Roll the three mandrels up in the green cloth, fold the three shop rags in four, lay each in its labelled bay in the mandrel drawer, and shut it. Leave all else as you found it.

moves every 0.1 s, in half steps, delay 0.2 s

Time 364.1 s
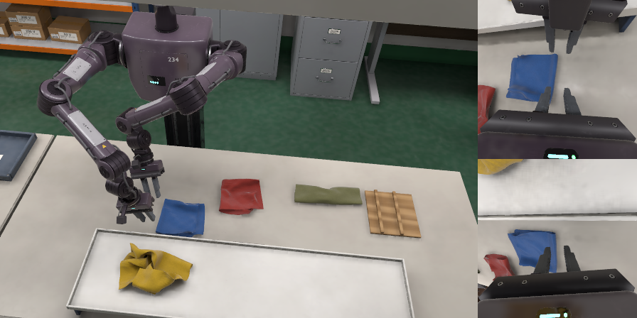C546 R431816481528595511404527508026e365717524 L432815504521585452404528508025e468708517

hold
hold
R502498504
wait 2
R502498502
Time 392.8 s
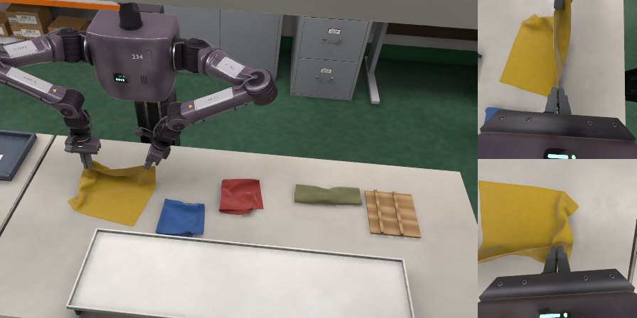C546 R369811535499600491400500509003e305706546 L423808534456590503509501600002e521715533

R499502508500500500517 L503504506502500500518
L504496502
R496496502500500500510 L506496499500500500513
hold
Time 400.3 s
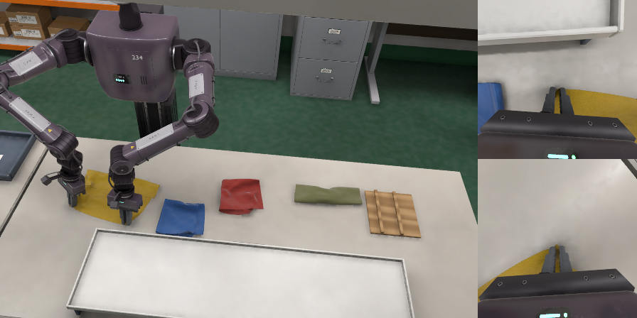C546 R356830507485598485431500572007e310720540 L408830487495598479403500525009e476727513

R504504500 L496508504
R504504500 L494508505
R504504500
R504504500
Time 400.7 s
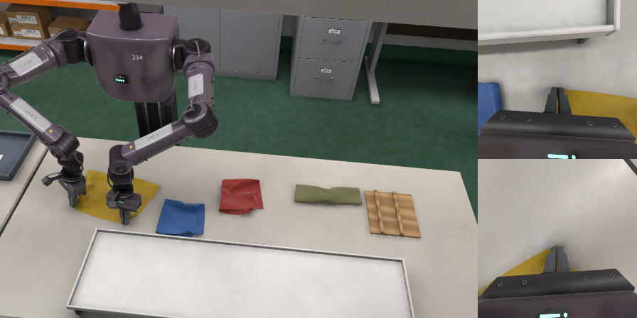C546 R356830506485598485431500572003e311720540 L407830487494598480403500526003e475728512

hold
hold
hold
R502486496500496500500 L504492504498498500500
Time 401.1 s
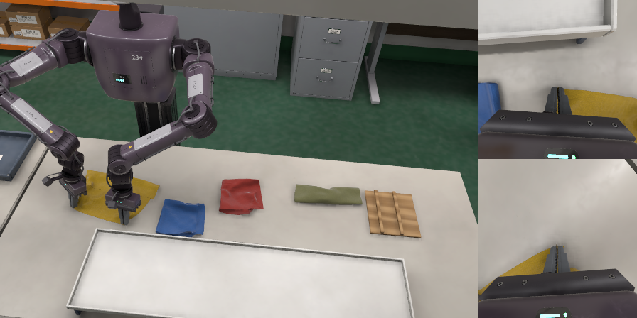C546 R357830506485598485431500572003e311720539 L407830487494598480403500526003e475728512

R503466488498490500500 L508474501
R506442479494484503500 L509446493494496503500
R508426477492478503500 L509426493492494505500
R508420475492476503500 L515418492494494505500
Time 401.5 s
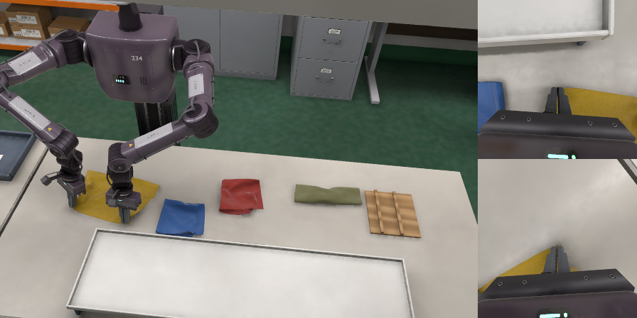C546 R357821502485597481424501565003e310716540 L408822486494597477403500524003e478725512

R507420473494478503500e497454508 L515418492494496505500
R507424471494478503500e497456508 L513422491494496503500
R506426475492476503500e493462513 L511424489494494503500
R504426479492476503500e490466519 L511424489494494503500
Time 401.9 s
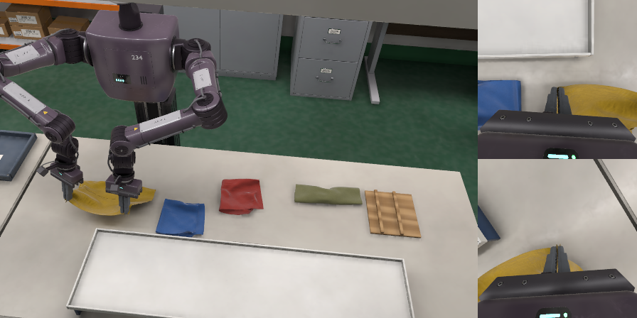C546 R359804496488596474414503550003e308706543 L411804484492596472402498520003e485715513

R504420479492478503500e492466519 L511424489492494503500
R508420479492480503500e494468517 L511420487492494503500e515456511
R512424475492482501500e497470514 L511420487492496503500e509440513
R512424475492482501500 L513424489492496501500e508438517
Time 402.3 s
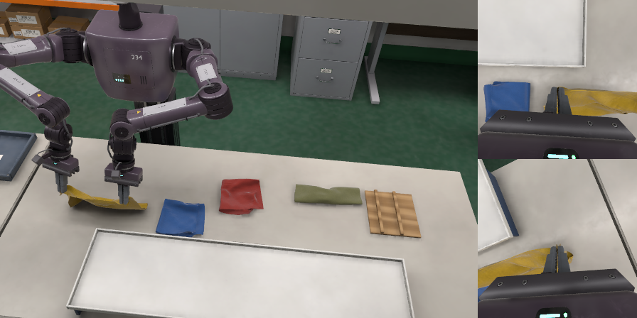C546 R360787491491594466406504535003e306698548 L413787481491594466401496516003e489706515

R507422473492482501500 L513422491490494501500e508436519
R507422473490484501500 L513424493490494503500e506440521
R509422473490484501500 L509424493492494503500e505440526
R512422477492482501500 L509424491492494501500e502450524
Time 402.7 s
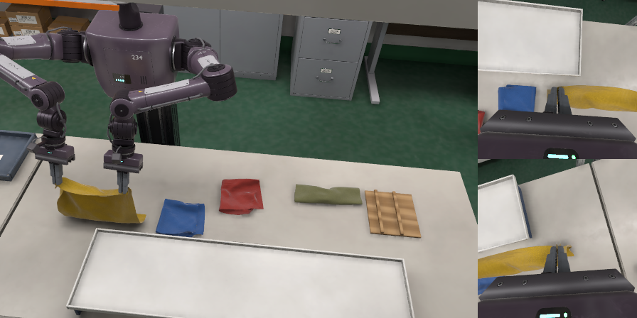C546 R361772485495592460403505524003e305692552 L415772478491591460401496513003e492692520

R512424477490482501500 L511424489492496501500e503452526
R508438481492486503500 L509438491494496503500e503456526
R505456487494492503500e507480507 L507454493494496501500e500470518
R502476496498496500500e505486506 L504476496e499488506
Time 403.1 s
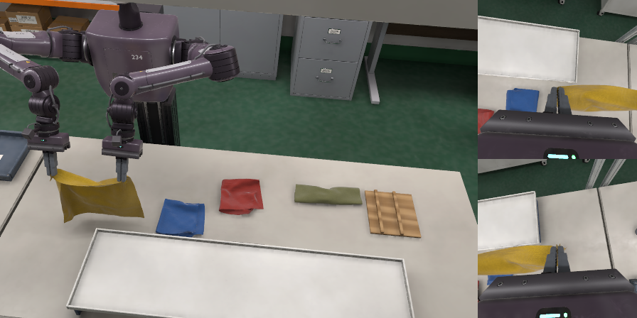C546 R363755479500589454401505510003e305687555 L417755476491589454401495509003e493680526

R500492500
hold
hold
L502498504
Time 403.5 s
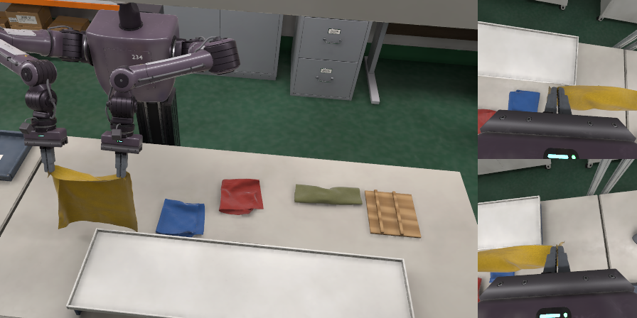C546 R363753479500588453401505509003e305685556 L417754475492588454400495509003e493679527

hold
R504498504
R504498504 L503498506
R502500504
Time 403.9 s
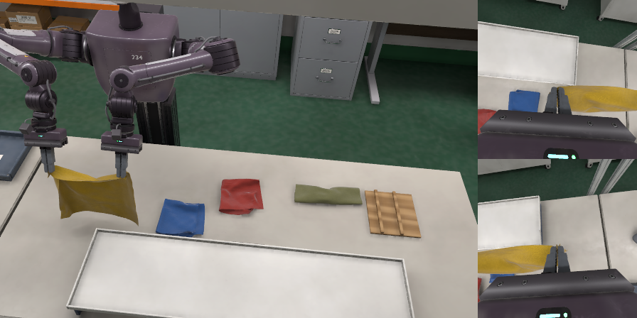C546 R364753479500588453401505509003e305685556 L417754475492588454400495509003e493679527

hold
hold
hold
hold
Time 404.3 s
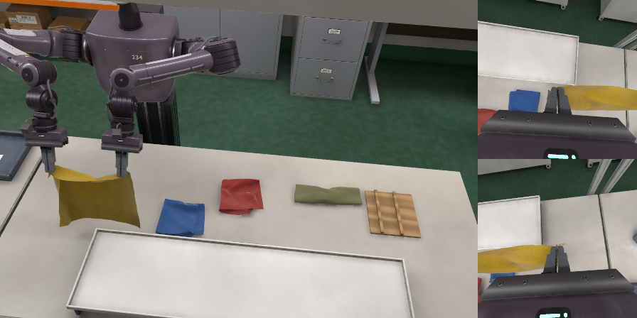C546 R364754479500588453401505509003e305685556 L418754476492588454400495509003e493679527

hold
hold
hold
hold
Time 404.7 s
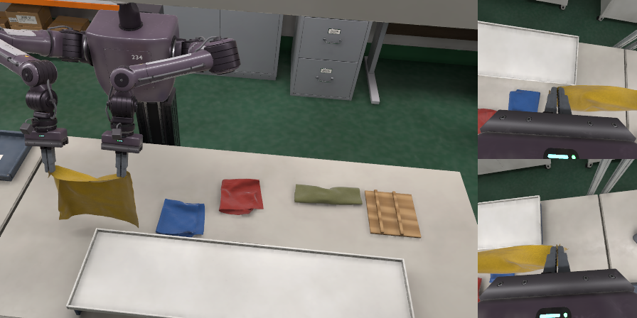C546 R364754479500588453401505509003e305685556 L418754476492588454400495509003e493679527

hold
hold
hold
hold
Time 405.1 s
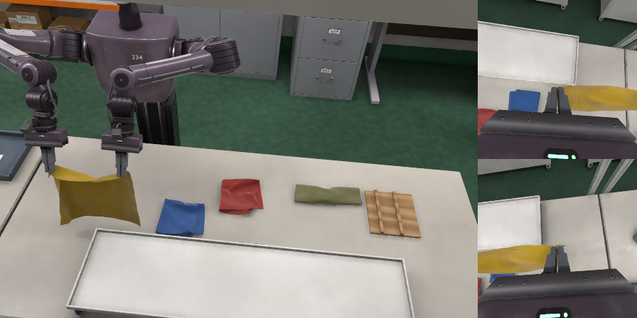C546 R364754479500588453401505509003e305685556 L418754476492588454400495509003e493679527

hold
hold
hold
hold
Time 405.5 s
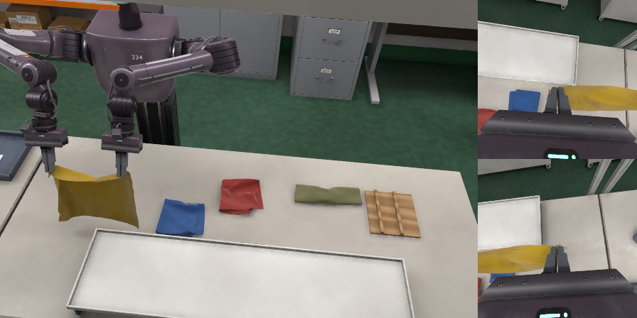C546 R364754479500588453401505509003e305685556 L418754476492588454400495509003e493679527

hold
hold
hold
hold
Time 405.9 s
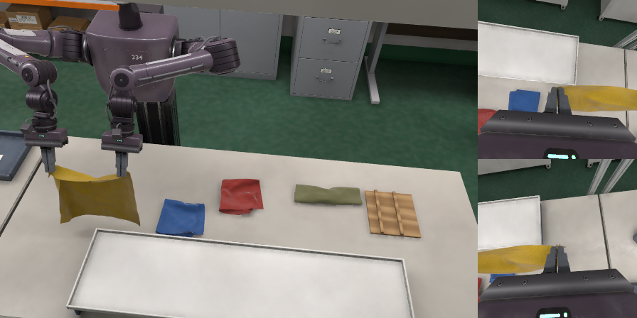C546 R364754479500588453401505509003e305685556 L418754476492588454400495509003e493679527

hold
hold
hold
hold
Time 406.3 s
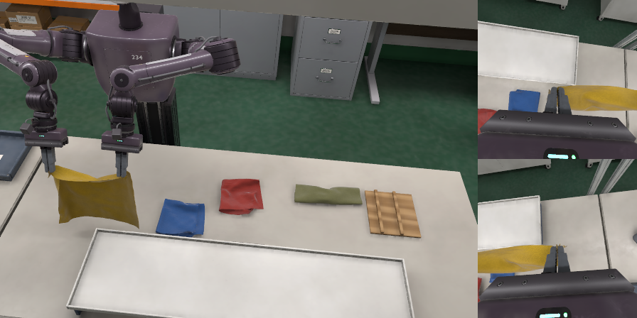C546 R364754479500588453401505509003e305685556 L418754476492588454400495509003e493679527

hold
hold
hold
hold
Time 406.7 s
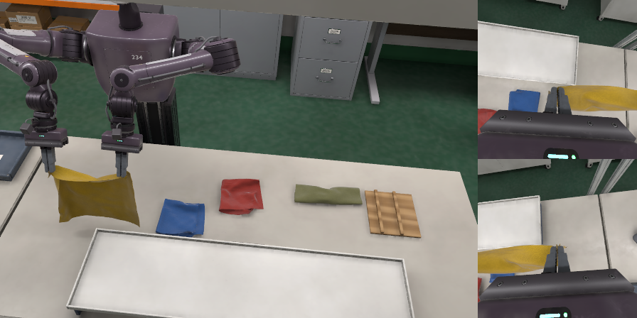C546 R364754479500588453401505509003e305685556 L418754476492588454400495509003e493679527

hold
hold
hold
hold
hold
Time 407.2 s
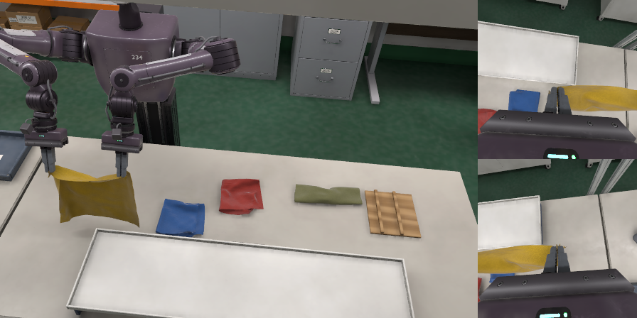C546 R364754479500588453401505509003e305685556 L418754476492588454400495509003e493679527

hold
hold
R502512502 L502512502
R502526504500500502500 L500526502
R503542510 L501542510500500498500
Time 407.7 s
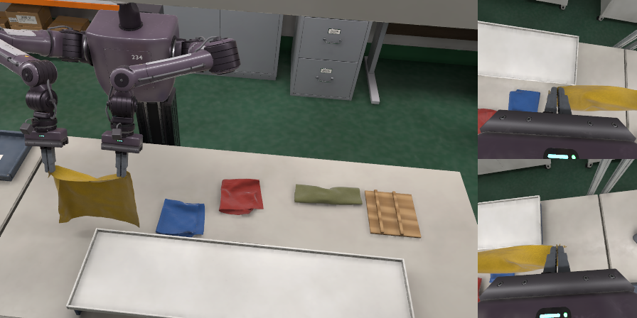C546 R364754479500588453401505509003e305686556 L418754476492588453400495509003e493679527

R502552520500500502500 L504550520502500498500
R503546534504500502500 L505546532504500498500
R507534546508498499500 L504534542508500499500
R508530556508498499500e494504503 L505530552508502499500
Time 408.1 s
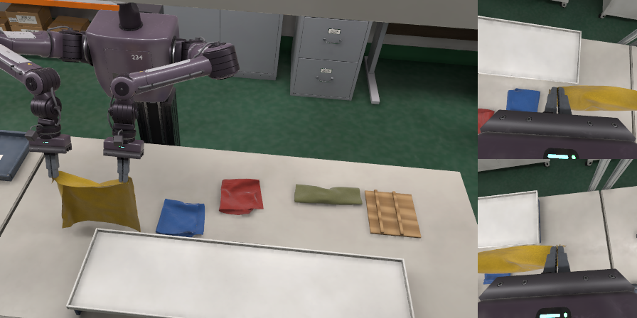C546 R364765483499589455400503509003e305689554 L418765479493589455400497508003e492683525

R506530560508500499500 L508530558508500499500
R506532560510500499500 L508532559510500499500
R506536558510500499500 L506536558510500499500e500510496
R505536554510500501500 L506538556510500499500e495510494
